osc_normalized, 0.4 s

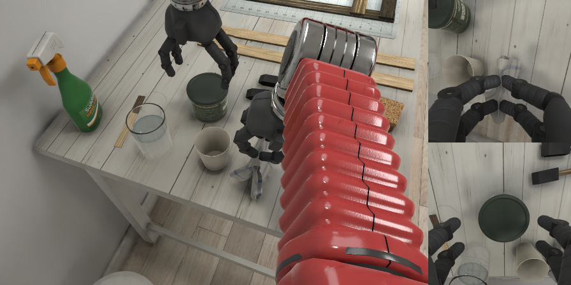R 728 -217 123, 0 0 -100, -100 0 0, 97, tips 18 -57 147, 18 56 147, -18 57 147, -18 -57 147. L 565 -94 113, 27 -15 -95, -96 -10 -25, 0, tips 18 8 144, 18 -6 143, -18 -8 144, -18 7 143. Camera 495 198 561, 27 -50 -82, -93 -37 -8

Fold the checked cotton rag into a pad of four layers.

[0.000, 0.000, 0.000, 0.000, 0.000, 0.000, -0.55, 0.000, 0.000, 0.000, 0.000, 0.000, 0.000, 0.000, 0.000, 0.000, 0.000, 0.000, 0.000, -0.024, 0.000, -0.046, 0.002, 0.007, -0.176, 1.00, 0.000, 0.000, 0.000, 0.000, 0.000, 0.000, 0.000, 0.000, 0.000, 0.000, 0.000, 0.000]
